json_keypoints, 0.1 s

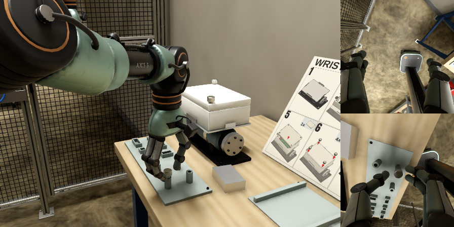R 275 -343 49, 0 0 -100, -98 22 0, 34, tips 0 -26 145, 12 25 146, -12 25 146. L 547 297 242, 0 0 -100, 0 -100 0, 126, tips 0 75 145, 12 -74 147, -12 -74 147. Base. Camera -179 -666 384, 77 54 -34, 57 -82 -1
{"right": {"points": [274.6, -342.9, 169.2, 300.9, -349.3, 49.3, 248.4, -337.6, 49.2], "thumb": [0.0, -26.0, 145.0], "index": [11.5, 24.7, 145.9], "middle": [-11.5, 25.0, 146.4]}, "left": {"points": [546.6, 297.2, 362.2, 546.7, 224.1, 242.2, 546.7, 370.2, 242.1], "thumb": [0.0, 75.1, 145.4], "index": [11.5, -74.1, 146.5], "middle": [-11.5, -74.1, 146.5]}, "base": [0.0, 0.0, 0.000]}

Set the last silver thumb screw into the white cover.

{"right": {"points": [274.7, -342.7, 166.7, 300.9, -349.2, 46.8, 248.7, -337.5, 46.7], "thumb": [0.0, -25.8, 145.0], "index": [11.5, 25.5, 145.9], "middle": [-11.5, 25.7, 146.3]}, "left": {"points": [546.6, 297.1, 362.2, 546.7, 224.1, 242.1, 546.8, 370.2, 242.2]}, "base": [0.1, 0.1, 0.000]}
